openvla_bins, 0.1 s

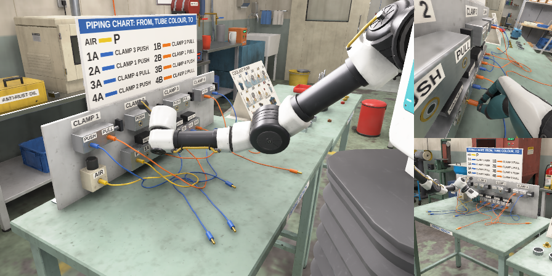R -149 47 1109, -38 71 59, 59 -30 75, 0, tips 14 40 125, 16 52 126, 6 44 68, -10 40 60, -21 39 54. Base. Camera 528, 1 -92 -38

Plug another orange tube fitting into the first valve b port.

127 128 128 128 128 128 0 128 128 128 128 128 128 128 128 127 128 129 127 128 128 128 128 128 128
